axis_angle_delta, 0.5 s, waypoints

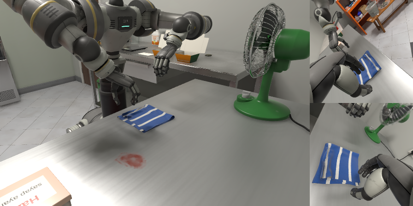R 526 -292 953, 0 0 -100, 56 83 0, 35, tips 12 15 105, 17 63 105, 3 63 105, -11 64 102, -23 65 92. L 488 -59 994, 0 -1 -100, 6 100 -1, 35, tips 13 -16 105, 17 -64 105, 3 -63 105, -11 -64 102, -23 -65 92. Camera 1020 -676 1227, -62 66 -42, 73 68 -1

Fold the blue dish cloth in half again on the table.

right position: -3.2 4.9 -4.9; rotation: -0.02 0.03 -1.00 31.0; gripper: 3.5; thumb: 0.0 0.1 0.0; middle: 0.0 0.0 0.0; ring: 0.0 0.0 0.0; little: 0.0 0.0 0.0
left position: 0.0 0.0 0.0; gripper: 3.5; thumb: 0.0 0.0 0.1; index: 0.0 0.0 0.0; middle: 0.0 0.1 0.0; ring: 0.0 0.0 0.0
